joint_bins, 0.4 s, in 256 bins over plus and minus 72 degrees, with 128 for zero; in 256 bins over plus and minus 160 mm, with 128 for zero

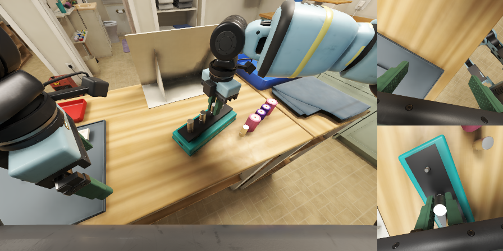R joints 137 24 -98 92 103 -88 -54, 532 -86 86, 0 0 -100, -86 -51 0, 19. L joints 152 51 -90 140 -60 90 41, 307 185 147, 0 0 -100, -75 -66 0, 110. Torso joints 329. Base. Head 0 51. Camera 215 0 385, 63 0 -77, 0 -100 0

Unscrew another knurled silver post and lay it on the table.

124 128 133 128 125 125 44 34 128 128 128 128 127 128 128 255 130 128 128 128 128 128
